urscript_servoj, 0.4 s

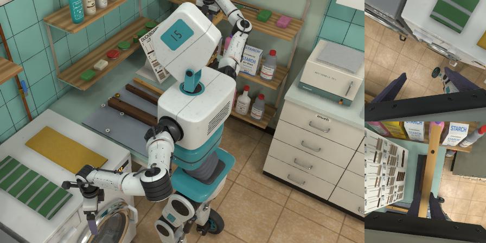R joints 139 72 -121 58 -87 112 69, 390 -634 1145, 0 0 -100, -100 -7 0, 24. L joints 55 135 -79 130 100 -64 35, 150 517 947, 0 0 -100, 64 -77 -1, 128. Torso joints 390. Base. Camera -519 990 2254, 38 -60 -71, -82 -57 5
servoj([2.4324, 1.2580, -2.1065, 1.0152, -1.5252, 1.9485, 1.1983]) # right
rq_move(206) # right
servoj([0.9642, 2.3597, -1.3788, 2.2725, 1.7407, -1.1165, 0.6155]) # left
rq_move(0) # left
set_torso([0.390])
set_base([0.000, 0.000, 0.0000])

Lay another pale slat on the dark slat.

servoj([2.4200, 1.2756, -2.1056, 1.0409, -1.5259, 1.9322, 1.2098]) # right
rq_move(255) # right
servoj([0.9645, 2.3602, -1.3798, 2.2726, 1.7407, -1.1160, 0.6147]) # left
set_base([0.000, 0.000, 0.0002])
